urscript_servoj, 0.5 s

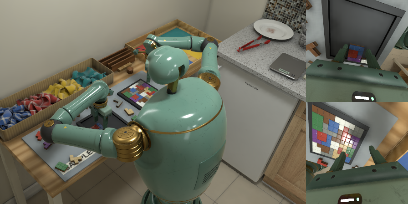R joints 110 62 -98 107 -121 105 -26, 499 -320 93, 0 0 -100, 61 -79 0, 72. L joints 89 29 -83 114 118 -117 34, 437 82 49, 0 0 -100, -100 0 0, 54. Torso joints 225. Base. Camera -439 812 1215, 46 -59 -67, -73 -67 9
servoj([1.9113, 1.0740, -1.7171, 1.8643, -2.1093, 1.8279, -0.4477]) # right
rq_move(88) # right
servoj([1.5602, 0.5016, -1.4517, 1.9975, 2.0637, -2.0350, 0.5873]) # left
rq_move(129) # left
set_torso([0.225])
set_base([0.000, 0.000, 0.0000])

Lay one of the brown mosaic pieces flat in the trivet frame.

servoj([1.9094, 1.0734, -1.7175, 1.8637, -2.1095, 1.8261, -0.4470]) # right
servoj([1.5579, 0.5091, -1.4403, 1.9976, 2.0747, -2.0480, 0.5896]) # left
set_base([0.000, 0.000, -0.0003])
